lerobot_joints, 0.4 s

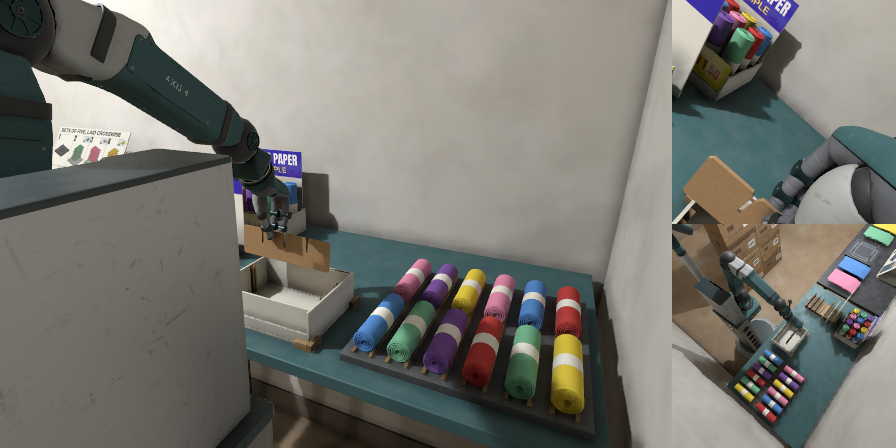R joints 88 3 118 21 4, 98 -498 137, 4 -3 -100, -2 -100 3, 0, tips 15 39 123, 20 52 125, 5 53 125. Torso joints 480. Base. Camera -388 170 432, 43 -84 -32, -89 -45 0
{"j1.pos": 87.6, "j2.pos": 2.6, "j3.pos": 117.6, "j4.pos": 20.8, "j5.pos": 4.1, "grip.pos": 0, "thumb_x.pos": 15.2, "thumb_y.pos": 39.4, "thumb_z.pos": 123.2, "index_x.pos": 20.3, "index_y.pos": 51.9, "index_z.pos": 124.8, "middle_x.pos": 4.7, "middle_y.pos": 52.7, "middle_z.pos": 124.7, "t1.pos": 480.0, "forward.pos": 0.0, "left.pos": 0.0, "turn_left.pos": 0.0}

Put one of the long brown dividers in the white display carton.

{"j1.pos": 89.4, "j2.pos": 2.3, "j3.pos": 120.8, "j4.pos": 16.5, "j5.pos": 2.2, "grip.pos": 0, "thumb_x.pos": 16.2, "thumb_y.pos": 54.3, "thumb_z.pos": 118.2, "index_x.pos": 19.8, "index_y.pos": 41.3, "index_z.pos": 120.1, "middle_x.pos": 4.7, "middle_y.pos": 46.7, "middle_z.pos": 121.7, "t1.pos": 480.0, "forward.pos": 0.0, "left.pos": 0.0, "turn_left.pos": 0.0}
